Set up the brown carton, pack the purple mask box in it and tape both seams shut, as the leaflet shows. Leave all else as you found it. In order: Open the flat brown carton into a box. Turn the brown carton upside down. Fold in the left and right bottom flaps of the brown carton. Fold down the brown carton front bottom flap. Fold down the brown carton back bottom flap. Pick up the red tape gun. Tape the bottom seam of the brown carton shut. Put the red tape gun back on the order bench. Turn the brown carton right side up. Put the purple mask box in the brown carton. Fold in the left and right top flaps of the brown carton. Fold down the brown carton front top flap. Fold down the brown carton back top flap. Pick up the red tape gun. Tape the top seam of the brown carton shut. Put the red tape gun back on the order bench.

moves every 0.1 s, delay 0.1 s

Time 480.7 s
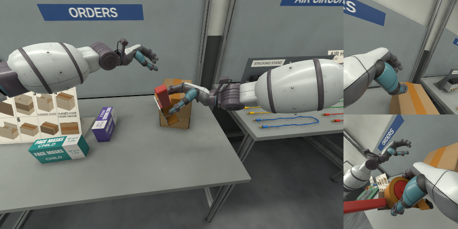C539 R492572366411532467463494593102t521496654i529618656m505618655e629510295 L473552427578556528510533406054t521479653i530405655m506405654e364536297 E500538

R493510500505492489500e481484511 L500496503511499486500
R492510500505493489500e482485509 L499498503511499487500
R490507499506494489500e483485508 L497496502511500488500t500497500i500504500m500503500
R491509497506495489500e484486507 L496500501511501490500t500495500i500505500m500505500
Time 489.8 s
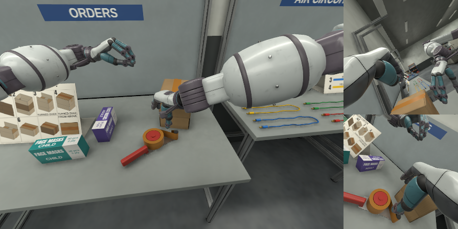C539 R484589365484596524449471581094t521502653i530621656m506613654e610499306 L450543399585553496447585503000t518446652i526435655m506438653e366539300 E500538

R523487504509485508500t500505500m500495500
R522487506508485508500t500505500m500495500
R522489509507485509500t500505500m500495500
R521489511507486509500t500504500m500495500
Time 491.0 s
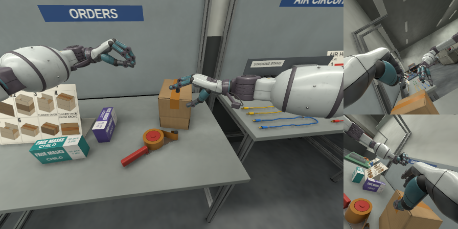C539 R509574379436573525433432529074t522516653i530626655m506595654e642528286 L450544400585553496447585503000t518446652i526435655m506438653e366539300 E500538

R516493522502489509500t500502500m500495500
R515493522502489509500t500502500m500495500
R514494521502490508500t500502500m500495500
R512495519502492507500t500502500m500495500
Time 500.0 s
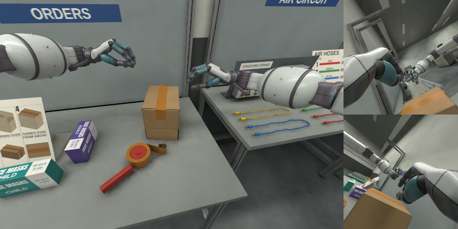C539 R521567397415553505448415503018t522541653i530582655m506576654e629541300 L450544400585553496447585503000t518446652i526435655m506438653e370517301 E500538

R495511502t500506500i500505500m500495500 L500520500500499500500
R493514503500498500500t500504500i500495500m500498500 L501526501
R492517503t500504500i500496500m500495500 L501530501500499500500e501511503
R492518504500498500500i500495500 L501534501500499500500
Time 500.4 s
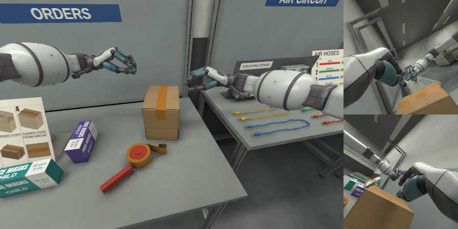C539 R518571398415552503448415502010t522548654i530588655m505569655e626543302 L450553400585553497447585503000t518446652i526435655m506438653e370521301 E500538

R492519504i500495500 L501536500500499500500
R492520504500499499500i500495500 L501536500499499500500
R494523502500499499500i500495500 L501535500499498500500e502515503
R496524501i500495500 L502535500
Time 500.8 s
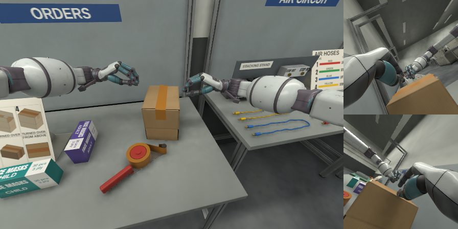C539 R516579399415553501447415501002t522551654i530583655m505565654e622547305 L451566400585553497447585502000t518446652i526435655m506438653e371528303 E500538

R498525501i500495500 L502534500
R499528501i500494500 L502537500500499500500
R498527501i500494500 L503536501
R497527500i500494500 L503537501e509518506
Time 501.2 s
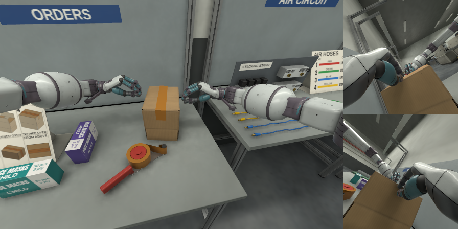C539 R514592400415553501447415501000t522551654i530576655m505565654e618554307 L451584400585552499448585500000t518446652i526435655m506438653e372537305 E500538

R498525500t500501500i500494500e492511504 L503536500
R498522501i500494500 L502534500
R498518501i500494500 L503531499
R496520499t500503499i500498499m500499500 L503528499
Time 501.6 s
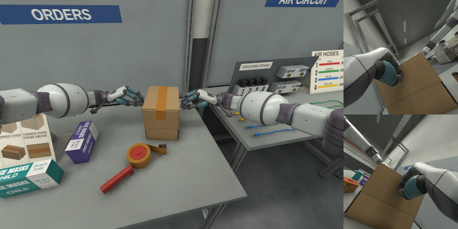C539 R513602400415553501447415501000t522551654i530569655m505565654e615559308 L452599400585552499448585500000t518446652i526435654m506438653e376545307 E500538

R497515500t501509497i500495498m501497499 L503521500
R498512500t501514495i500492496m501495498 L502516500
R499508499t503525489i499484493m501492496 L502512500
R499505499i499484493 L501508500
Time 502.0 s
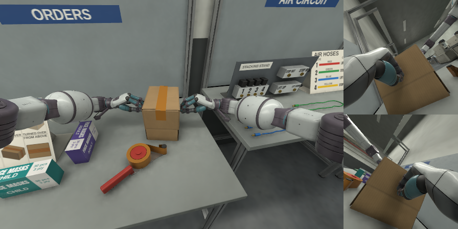C539 R512608400415553501447415501000t521554653i530567654m506563654e613563308 L454608400585552499448585500000t518446652i526435654m506438653e379552308 E500538

R500503500t503524489i499484493 L500505500
Rt504524489
Ri500483492m500493496
Rt504525489
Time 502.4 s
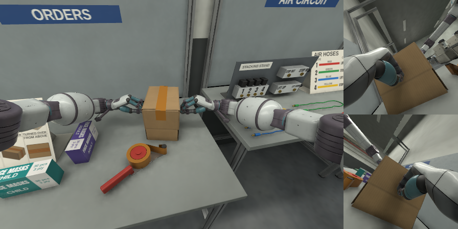C539 R512609400415553501447415501000t521555652i529567654m506562653e612564309 L454610400585553499447585500000t518446652i526435655m506438653e380553309 E500538

Ri499482492
hold
hold
Rt504524489i501483493m501494497
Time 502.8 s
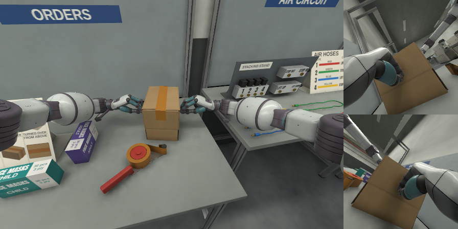C539 R512609400415553501447415501000t520556652i528567654m505561653e612564309 L454610400585553499447585500000t518446652i526435655m506438653e380553309 E500538

Rt504523489
Rt504523490
Rt504524489
Rt504524489i498482492
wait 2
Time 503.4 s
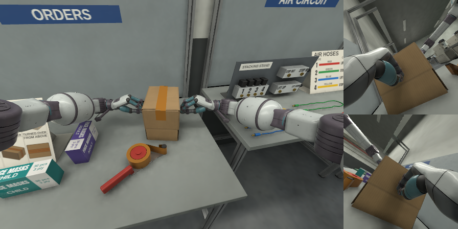C539 R512609400415553501447415501000t521556652i531567654m506561653e612564309 L454610400585553499447585500000t518446652i526435655m506438653e380553309 E500538

hold
L501500500
R498500501500498500500 L502500501500502500500
R497500502500496500500 L503500501500504500500
R496500503500495500500 L504501502500505501500
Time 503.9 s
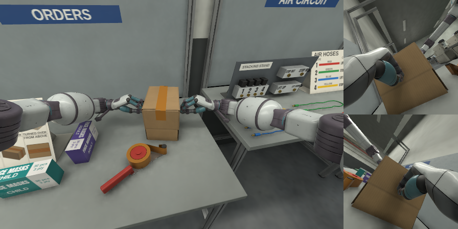C539 R512609400415553500447415500000t521556652i529567654m506561653e612564309 L454610400585553498447585501000t518446652i526435655m506438653e381554309 E500538

R497500503500495500500 L504501503500505500500
R496500502500495500500 L503500503500505500500
R497500501500496500500 L503500502500504500500
R498500501500497500500 L502500501500503500500
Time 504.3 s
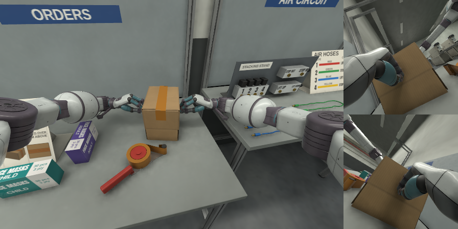C539 R511609401415553494447415496000t521556652i529567654m506561653e605564312 L455610401585553492447585505000t518446652i526435655m506438653e388556313 E500538

hold
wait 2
R498500500 L502500500
R497500500 L504500500
R496500500
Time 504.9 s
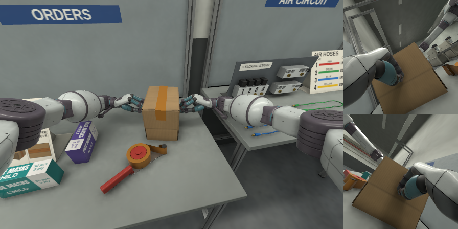C539 R510609401416553492447415495000t521556652i529567654m506561653e603565314 L456610401584553490448585506000t518446652i526435654m506438652e390557314 E500538

R495500500 L505500499
hold
R494501500i500483493
L506501500
Rt504524489
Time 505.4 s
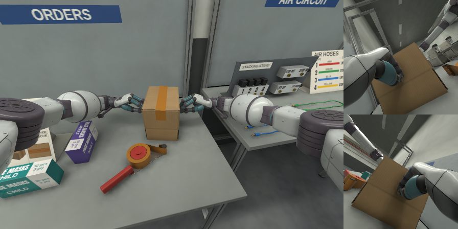C539 R510609401415553492447415495000t521556652i530566654m506561653e603565314 L456609401585553490448585506000t518446652i526435654m506439652e390557314 E500538

R495501499t504523490i499485494
hold
Rt503522491i498486494m501496498
R494501499t503520492i498488495m501497498
Rt503520492
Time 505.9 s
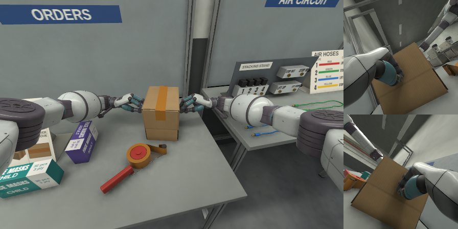C539 R510609401415553492447415495000t521555652i531565654m506560653e603565314 L456609401585552490448585506000t518446652i526435654m506439652e390557314 E500538

hold
Rt503521491i499487494m500496498
Rt503522491
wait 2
Rt503521491
hold
L506500500
R494497499t503522491 L506497500
R494493499 L506492500
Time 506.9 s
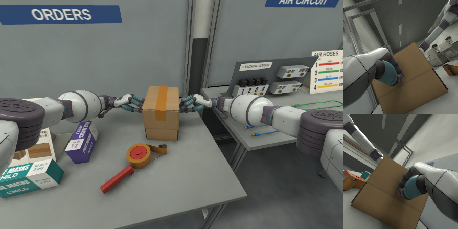C539 R510609401415553492448415495000t521555652i531565654m506560653e603565314 L456609401585553490448585506000t518446652i526436654m506439652e390557314 E500538

R494489499 L505488499501500500500
R495488498502500500500t503521491i498488495 L506488499502500500500
R495488498506500500500 L506488499506500500500
R495487498509499501500 L506487498509501499500
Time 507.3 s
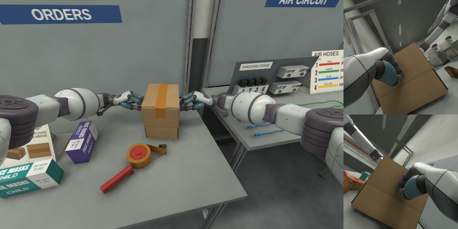C539 R510605401415553494447415493000t521555652i531565654m506560653e605563313 L456605401585553492448585508000t518447652i526436654m506439652e388554313 E500538

R495486498511499501500 L506486498511501499500
R495487498512499501500 L506487498512500498500
R495486498513499501500 L506486498513500498500
R495486497513499502500 L506486498513501498500
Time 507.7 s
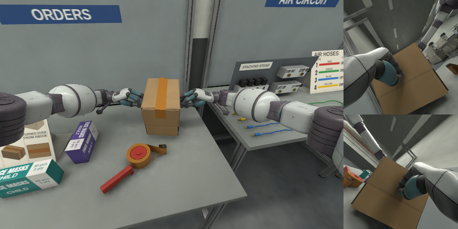C539 R510599401415552502449417479000t521554652i530565654m506560653e608560312 L456599401586551500450584521000t518447652i526436654m506439652e384550311 E500538

R495486497513499502500 L506486498513501499500
R495488498514499502500 L507487498514501498500
R495490498514499501500 L506490498514501498500
R495495497514499501500 L506495498514501498500
